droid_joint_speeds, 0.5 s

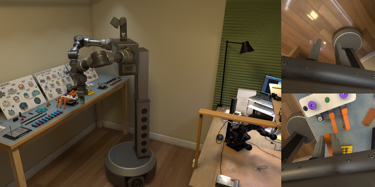R joints 98 24 -115 106 -67 1 -54, 494 -183 182, 0 0 -100, 71 -71 0, 17. L joints 106 52 -123 116 -67 0 -39, 447 371 200, 0 0 -100, -17 -98 0, 34. Torso joints 886. Base. Camera 444 2007 900, -25 -90 -36, -96 26 0

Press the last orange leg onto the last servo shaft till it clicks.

[-0.33, -0.20, -0.09, -0.33, 0.16, -0.19, -0.21, 1.00, 0.00, 0.01, 0.00, 0.01, 0.00, 0.00, 0.00, 0.69, 0.001, 0.000, 0.000, 0.000]
